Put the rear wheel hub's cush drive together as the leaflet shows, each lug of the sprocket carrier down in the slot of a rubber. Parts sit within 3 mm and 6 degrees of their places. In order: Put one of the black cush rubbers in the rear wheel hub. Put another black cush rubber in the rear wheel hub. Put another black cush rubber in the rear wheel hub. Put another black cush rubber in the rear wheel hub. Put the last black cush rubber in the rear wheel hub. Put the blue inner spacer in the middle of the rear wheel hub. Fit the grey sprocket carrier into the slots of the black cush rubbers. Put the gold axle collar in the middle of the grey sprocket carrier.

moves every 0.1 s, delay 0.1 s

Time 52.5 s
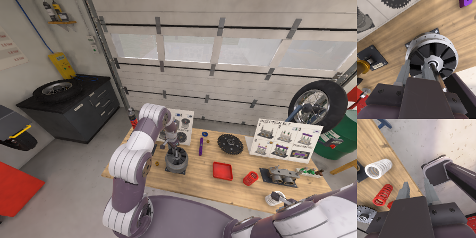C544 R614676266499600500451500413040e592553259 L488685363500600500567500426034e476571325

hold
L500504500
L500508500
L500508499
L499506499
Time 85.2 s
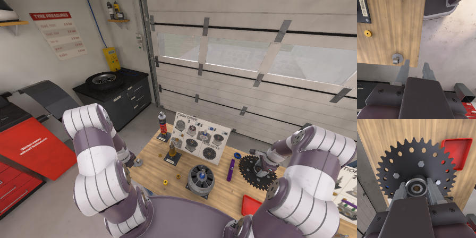C544 R615676322500600500468500405054e588563289 L427677326500600500446500416037e438555303

R458472498500496500500
R459473497500496500500
R459472498500496501500
R459471498499496501500
R458470497499496500500
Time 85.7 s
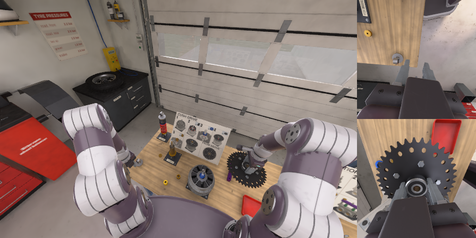C544 R593664321499600500474500403054e573551284 L427677326500600500446500416037e438555303

R457472496500497500500
R457473495500497501500
R457473495500496501500
R457473495500496500500
R455474496500497500500
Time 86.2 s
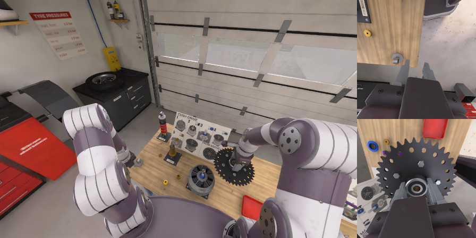C544 R571652320499600500480500402054e559543275 L427678326500600500446500416037e439555303

R455478497500497501500
R456484498500497501500
R455491499500497501500
R457497500500497501500
R464506500
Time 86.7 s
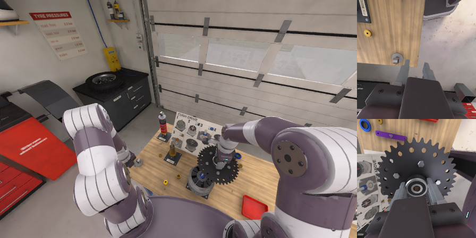C544 R547644319500600500486500401054e549539269 L427678326500600500446500416037e439555303

R473513500500498500500
R485519498
R494520497
R500516497500500501500
R502509498
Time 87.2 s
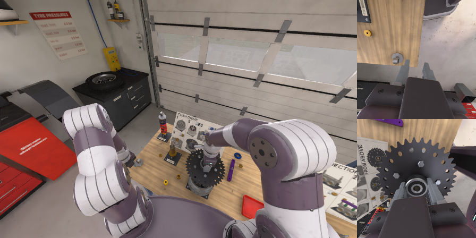C544 R535655319500600500488500401054e544543276 L427678326500600500446500416037e439555303

R502502498
hold
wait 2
R500494499
R501495499
R502496499
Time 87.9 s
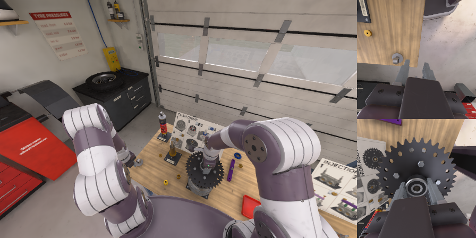C544 R535659319499600500489500401054e544545279 L427678326500600500446500416037e439555303

hold
hold
hold
R500495499
R500497500
R500502499
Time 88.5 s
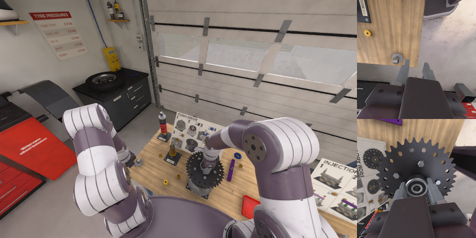C544 R535659319499600500489500401054e544545279 L427678326500600500446500416037e439555303

R500506498
R501509497
R501509498
R501505498
hold
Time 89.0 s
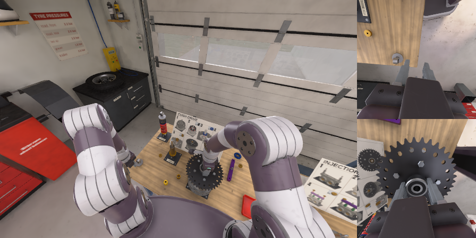C544 R535666319500600499489499401054e543549284 L427678326500600500446500416037e439555303

hold
hold
R499501499501499500500
R498509500
R497513500
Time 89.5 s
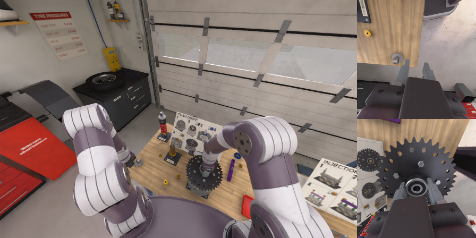C544 R535669319500600500489500401054e542550285 L427677326500600500446500416037e439555303

R497512500
R497511501
R497509501
R498508501
R498506501
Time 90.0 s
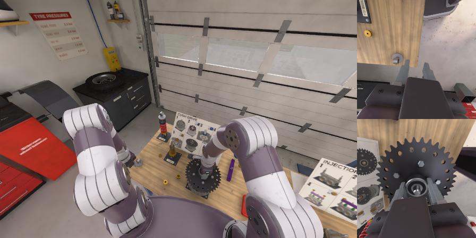C544 R535678319500600499489499401054e541556292 L427677326500600500446500416037e438555303

R499504501
R499501501
hold
hold
hold
R499502501500500500514
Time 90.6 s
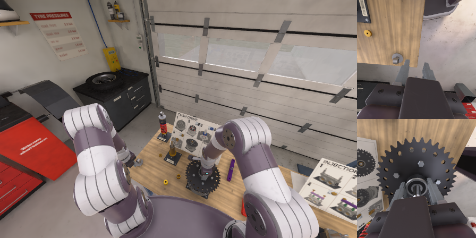C544 R535681319499600500489500401054e541559295 L427678326500600500446500416037e439555304

hold
hold
hold
R501494497
R501484497
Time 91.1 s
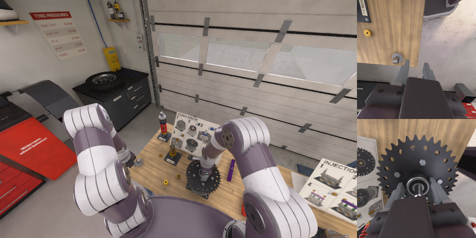C544 R535681320500600499489499401068e541559295 L427678326500600500446500416037e439555303

R496474497
R488467498500501500500
R477468500500503500500
R464477502499504500500
R455490505499505500478
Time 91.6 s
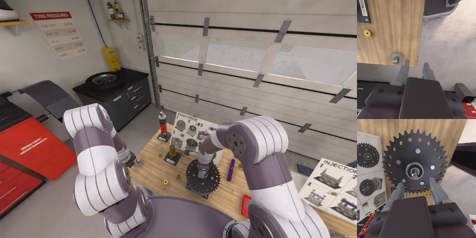C544 R528667320500600500487500401068e539551286 L427678326500600500446500416037e439555304

R452503509500505500500
R453514511500505501500
R458523511500505501500
R467531510500506501500
R477540508500506501500
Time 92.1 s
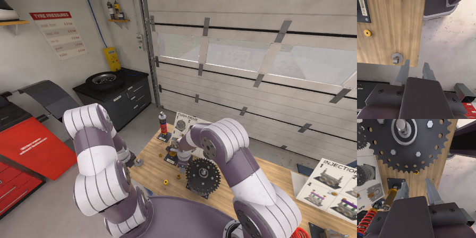C544 R504673326501600500477500403046e526557290 L427678326500600500446500416037e439555303

R486547505500505502500
R493549501501504502500
R498546499501504501500
R500538498
R501530498
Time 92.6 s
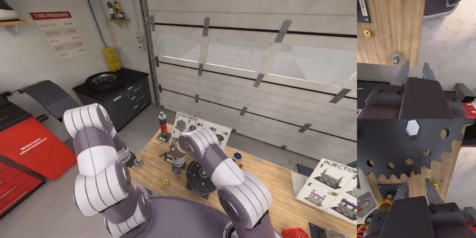C544 R499697328500600499469499405046e516576301 L427678326500600500446500416037e439555303

R500520499
R500510499501501500500
hold
R501501499
R501500499
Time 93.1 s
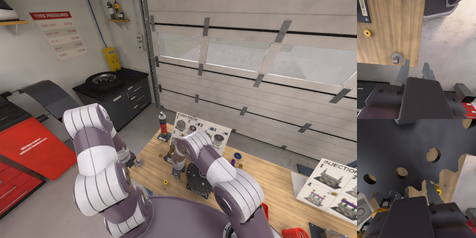C544 R498705328500600500468500405046e514584303 L427678326500600500446500416037e439555303

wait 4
R502499499
hold
hold
hold
R502510498
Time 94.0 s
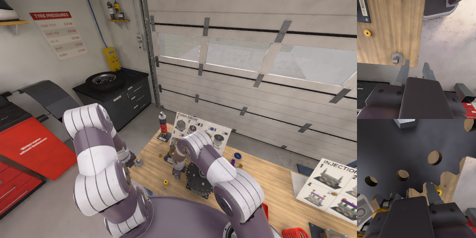C544 R499705328500600500468500405046e514584304 L427678326500600500446500416037e439555303

R503521498
R503524498
R502520499
R502514499
R501508499
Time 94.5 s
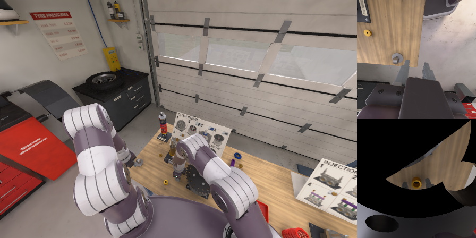C544 R500714328501600499468500405046e513592306 L427678326500600500446500416037e440555303

R501503498
hold
hold
R500499500500500501467
hold
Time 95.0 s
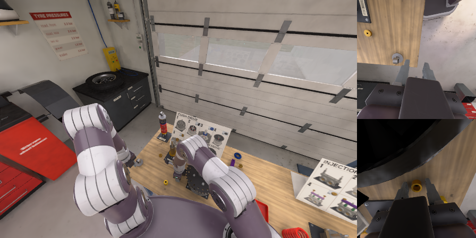C544 R500717328500600500468500405046e513594306 L427678326500600500446500416037e439555303

R501499499
hold
R501498499
R501490499
R500480499
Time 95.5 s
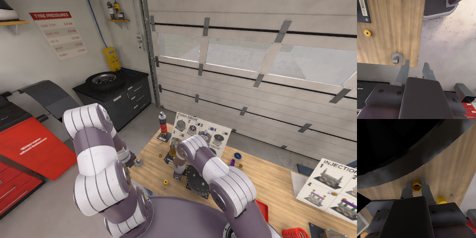C544 R500716328499600500468499405026e513594306 L427678326500600500446500416037e439555303

R500475499
R500497499500500500500
hold
hold
hold
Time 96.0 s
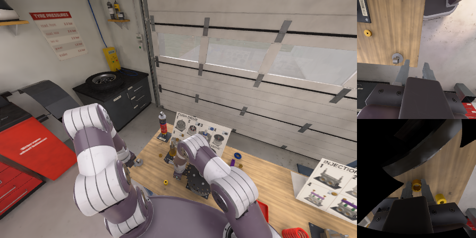C544 R499714328498600500468499405026e514592306 L427678326500600500446500416037e439555303

hold
R494498501500500499500
R487497503500500498500
R486494502
R489492501
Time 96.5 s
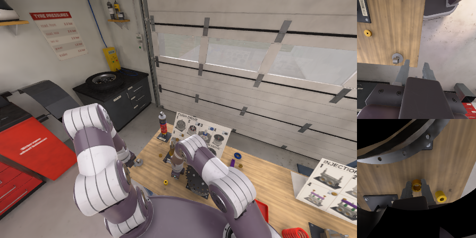C544 R496714329500600500468500405026e512592305 L427678326500600500446500416037e439555303

R494486500
R498482499
R500487499
R501495499
hold
